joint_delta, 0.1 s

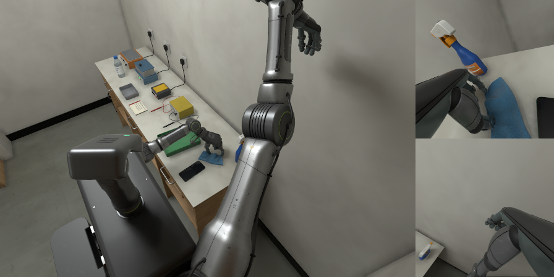R joints 120 -1 36 11 -113 33, 699 122 1627, 0 0 -100, 100 0 0, 114, tips 18 -13 147, 25 124 148, 5 125 149, -15 125 145, -33 123 122. L joints 12 35 86 64 -68 -46, 602 421 870, 5 -5 -100, -72 69 -7, 37, tips 17 -20 148, 25 -98 149, 8 -52 87, -11 -48 77, -25 -46 69. Torso joints 878. Camera 76 -340 2038, 35 57 -74, 83 -56 -3

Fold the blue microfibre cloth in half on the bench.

R501500498500502500500t500500500 L507492499469484515499t501499499i500500500m500500500r500500500l500500500
